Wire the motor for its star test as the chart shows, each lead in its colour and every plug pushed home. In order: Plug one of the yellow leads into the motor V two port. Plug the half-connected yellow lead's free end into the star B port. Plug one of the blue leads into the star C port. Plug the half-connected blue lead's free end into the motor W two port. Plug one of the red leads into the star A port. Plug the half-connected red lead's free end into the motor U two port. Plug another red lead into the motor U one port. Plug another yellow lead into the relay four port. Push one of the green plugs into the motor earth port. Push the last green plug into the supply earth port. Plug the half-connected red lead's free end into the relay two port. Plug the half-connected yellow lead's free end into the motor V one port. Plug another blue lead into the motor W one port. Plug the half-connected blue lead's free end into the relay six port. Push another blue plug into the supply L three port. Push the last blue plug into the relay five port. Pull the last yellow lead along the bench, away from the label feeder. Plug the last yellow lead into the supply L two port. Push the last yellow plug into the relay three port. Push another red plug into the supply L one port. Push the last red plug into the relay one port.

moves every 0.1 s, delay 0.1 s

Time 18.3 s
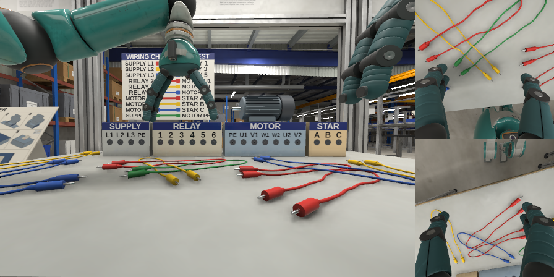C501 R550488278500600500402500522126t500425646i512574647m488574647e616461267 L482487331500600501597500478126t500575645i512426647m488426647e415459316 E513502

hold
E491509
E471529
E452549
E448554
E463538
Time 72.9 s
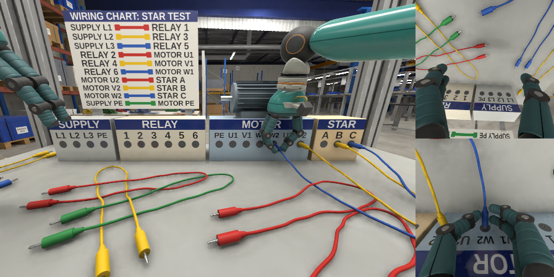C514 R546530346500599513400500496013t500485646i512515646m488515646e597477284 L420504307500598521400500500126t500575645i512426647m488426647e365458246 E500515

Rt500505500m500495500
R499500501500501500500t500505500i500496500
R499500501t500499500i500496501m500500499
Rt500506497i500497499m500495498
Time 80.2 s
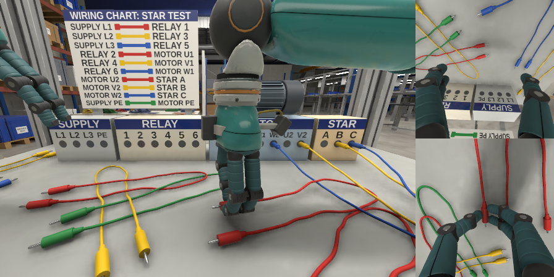C514 R508536300499600500523500403007t500488645i512512646m488512646e581482291 L420504307500598521400500500126t500575645i512426647m488426647e365458246 E500515

R534474519500524501500
R543479524500529501500
R547484526500531501500
R548489527500532501500
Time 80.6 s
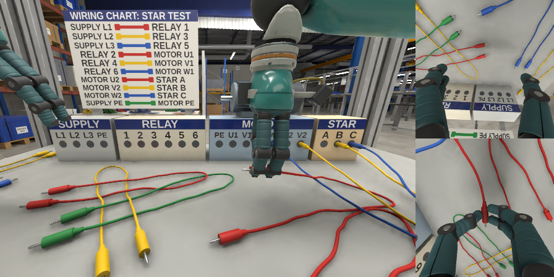C514 R523525309498600501487500401007t500488645i512512646m488512646e592475287 L420504307500598521400500500126t500575645i512426647m488426647e365458246 E500515

R548492528500533501500
R548494527500533501500
R549495527501533501500
R549497527501533500500
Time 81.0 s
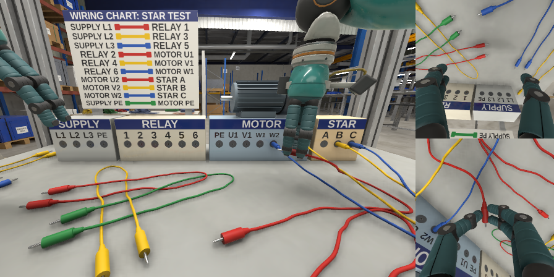C514 R544522321497600501442500419007t500488645i512512646m488512646e605473280 L420504307500598521400500500126t500575645i512426647m488426647e365458246 E500515

R548499527501532500500e515493487
R548501527501532500500
R549503527502533500500
R548508527501532500500
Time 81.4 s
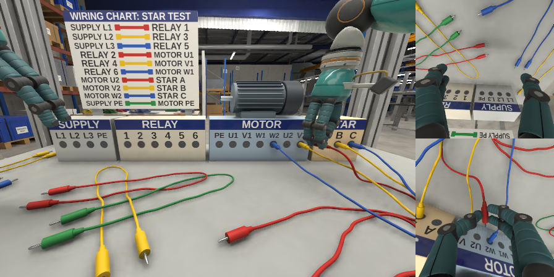C514 R564522332498600503411500455007t500488645i512512646m488512646e612470274 L420504307500598521400500500126t500575645i512426647m488426647e365458246 E500515

R548511527501532500500
R539514522502526500500
R525516513502517500500
R512513506501508499500
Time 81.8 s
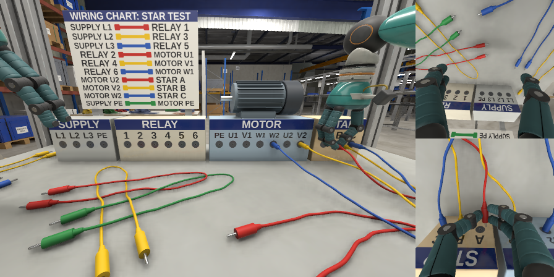C514 R582527342500600505400500496007t500488645i512513646m488512646e613472272 L420504307500598521400500500126t500575645i512426647m488426647e365458246 E500515

hold
R500501501
R500500500500500500500
hold
hold
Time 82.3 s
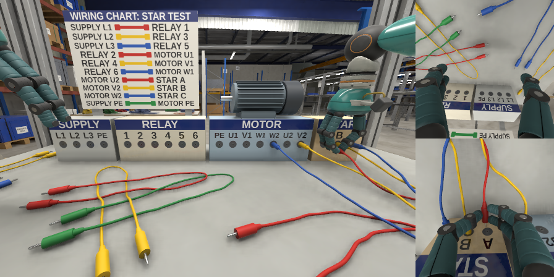C514 R584530343501600505400500501007t500488645i512513646m488512646e613474272 L420504307500598521400500500126t500575645i512426647m488426647e365458246 E500515

R499500500t500513494i500490496m500490496
R498500502500499500500t500514494i500489496m500489496
R497499504500498500500
R498499505500498500500
R499499505
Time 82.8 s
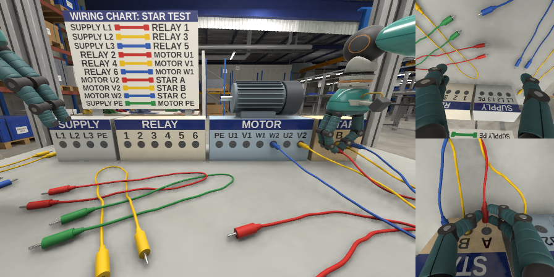C514 R584529344500600505400500499007t500489645i512513646m488512646e612474273 L420504307500598521400500500126t500575645i512426647m488426647e365458246 E500515

R500500504
R500500503
R500500504
R500500505
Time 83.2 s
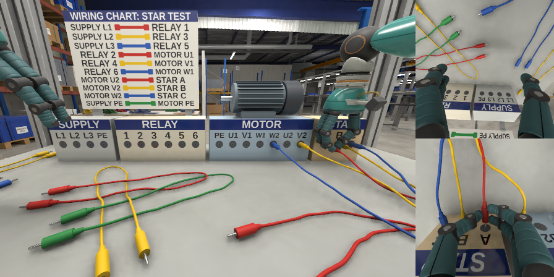C514 R583529346500600505400500498007t500489645i512513646m488512646e611474274 L420504307500598521400500500126t500575645i512426647m488426647e365458246 E500515

R500500506
R500500506
R500500505
hold
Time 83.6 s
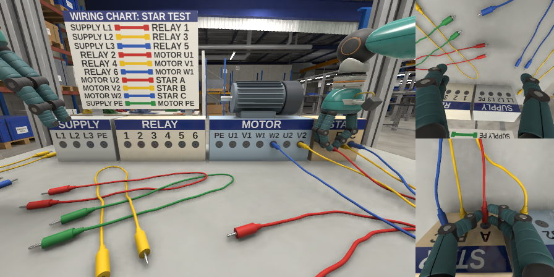C514 R584529348500600505400500499006t500489645i512513646m488512646e609474276 L420504307500598521400500500126t500575645i512426647m488426647e365458246 E500515

hold
R500500500t500512495i500490496m500491496
R500501498t500505498i500496499m500496499
R500503495504499500500t500499500i500501500m500501500
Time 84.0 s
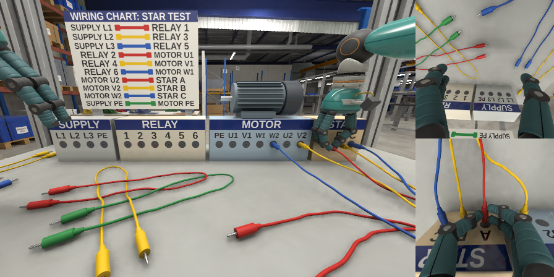C514 R584529348500600505400500498007t500489645i512513646m488512646e609474276 L420504307500598521400500500126t500575645i512426647m488426647e365458246 E500515

R500504493508498501500t500498500i500502500m500502500
R500503493506498501500t500498500i500503500m500503500
hold
Ri500501500
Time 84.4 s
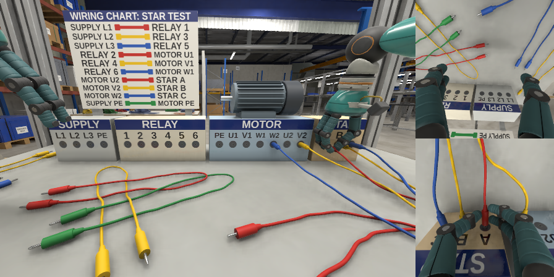C514 R584530346500599513400500496011t500486645i512514646m488514646e614475271 L420504307500598521400500500126t500575645i512426647m488426647e365458246 E500515

hold
Rt500504500i500496500m500496500
R500500500501501500500t500505500i500495500
R500500500501502500500t500505500i500495500m500496500
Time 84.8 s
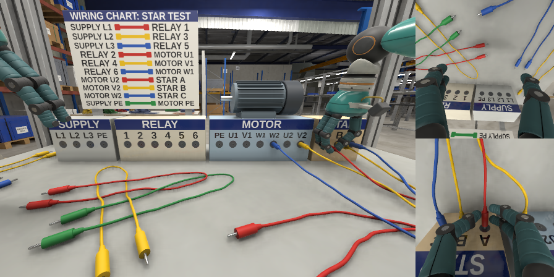C514 R584530346499599513400500496012t500486645i512515647m488515646e614474271 L420504307500598521400500500126t500575645i512426647m488426647e365458246 E500515

Rt500499500i500495500m500501500
Rt500506497i500496498m500495498
R500499501498499500500t500516492i500489495m500487495
R501498501497498500500t500526486i500483491m500481491
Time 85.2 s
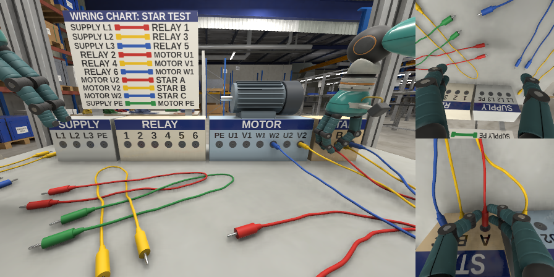C514 R584530346500599514400500498009t500487646i512511647m488514647e615474271 L420504307500598521400500500126t500575645i512426647m488426647e365458246 E500515

R500498502t500526485i500481490m500480490
R500499504i500481491m500480491
R500500505
R500500506500500500500
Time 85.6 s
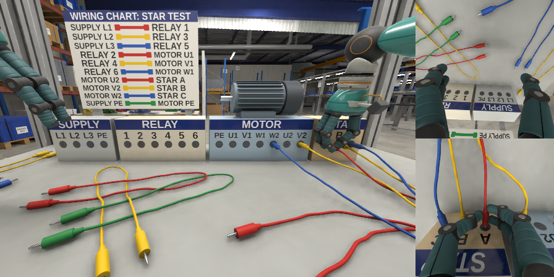C514 R584530347499599511400500496005t500489645i512511646m488512646e613474272 L420504307500598521400500500126t500575645i512426647m488426647e365458246 E500515

R500500507e496496504
R499499508
R500499509
R500500508
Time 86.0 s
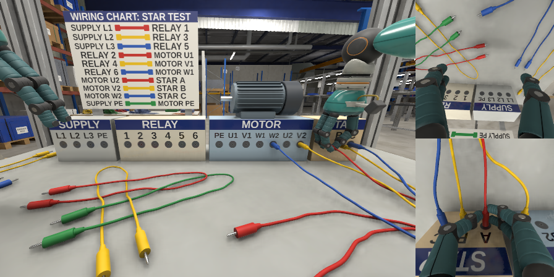C514 R584530348499599510400500496005t500490645i512511646m488513646e612473274 L420504307500598521400500500126t500575645i512426647m488426647e365458246 E500515

hold
hold
hold
R499499502
R499499499t500524487
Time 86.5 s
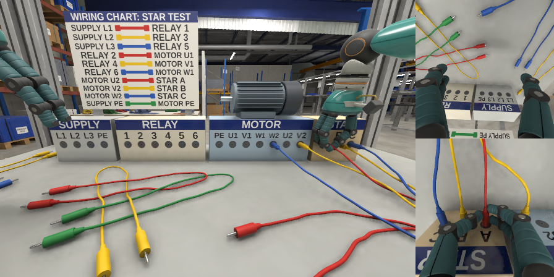C514 R584530349499600510400500496005t500490645i512511646m488513646e611474274 L420504307500598521400500500126t500575645i512426647m488426647e365458246 E500515

R499500499t500517491i500487494m500486494
Rt500503497i500498498m500497498
Rt500493500i500506500m500504500
Rt500492501i500507501m500505501
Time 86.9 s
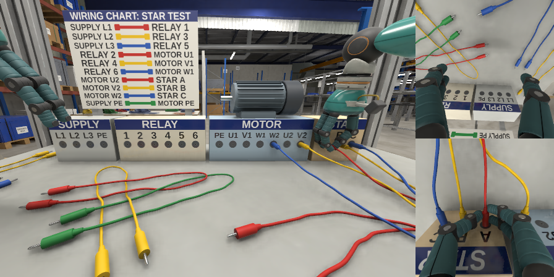C514 R584530348499599511400500496006t500489645i512511646m488513646e612473273 L420504307500598521400500500126t500575645i512426647m488426647e365458246 E500515

Rt500492501i500508501m500506501
Rt500495501i500504501m500503501
Rt500499500i500501500m500501500
R500498499
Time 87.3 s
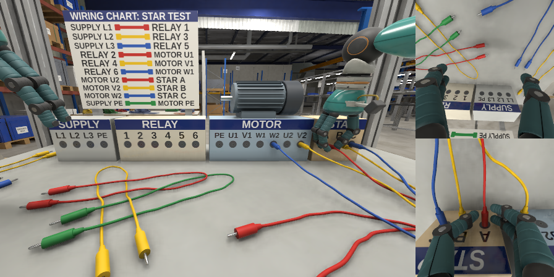C514 R583530348499599511400500496021t500480645i512518647m488518647e612473273 L420504307500598521400500500126t500575645i512426647m488426647e365458246 E500515

R500489498
R498480496500498500500t500499500i500501500m500501500
R485481487499488500500t500499500
R470487476498478499500
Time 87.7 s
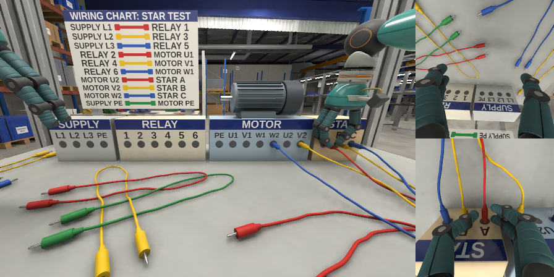C514 R583525347499599511400500495020t500481645i512518647m488518647e613472273 L420504307500598521400500500126t500575645i512426647m488426647e365458246 E500515

R461492471498472499500
R459497470498471499500
R458501470498470499500
R459502470498470499500
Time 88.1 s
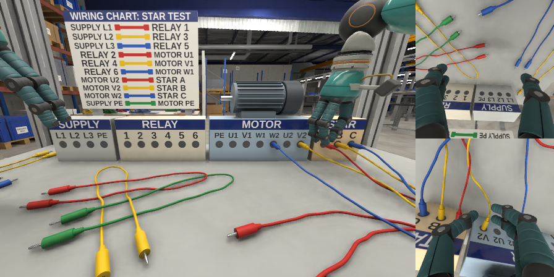C514 R568521336497600508409501459022t500480645i512519647m488519647e614470272 L420504307500598521400500500126t500575645i512426647m488426647e365458246 E500515

R459503470498470499500
R459503470498469499500e491501508
R459504470498470499500e488501510
R459504470499470498500e485503513
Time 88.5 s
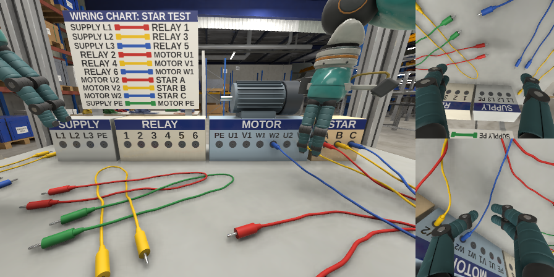C514 R551523323496600505436501423022t500480645i512519647m488519647e611472274 L420504307500598521400500500126t500575645i512426647m488426647e365458246 E500515

R459506469499470498500e482506515
R459506469499470498500e479506516
R460505470499470498500
R460507469499471498500
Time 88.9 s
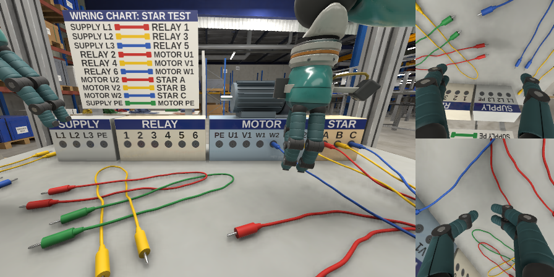C514 R533524309497600502476502403022t500480645i512519647m488519647e603473280 L420504307500598521400500500126t500575645i512426647m488426647e365458246 E500515

R460509470499471498500
R461510472500472498500
R469510477500478499500
R480509484500485499500
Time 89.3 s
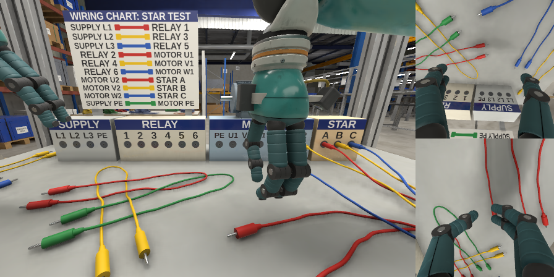C514 R517528297500600501519501402022t500480645i512519647m488519647e590477288 L420504307500598520400500500126t500575645i512426647m488426647e365458246 E500515

R491505493500493500500
hold
hold
R500500500500500500500
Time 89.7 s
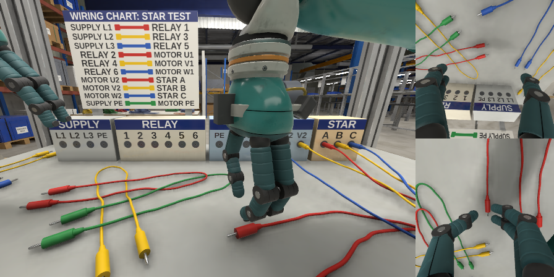C514 R511530293500600501533501406022t500480645i512519647m488519647e585478290 L420504307500598521400500500126t500575645i512426647m488426647e365458246 E500515

R500501500
R501506499
R502511498499500500500
R502514498499501500500
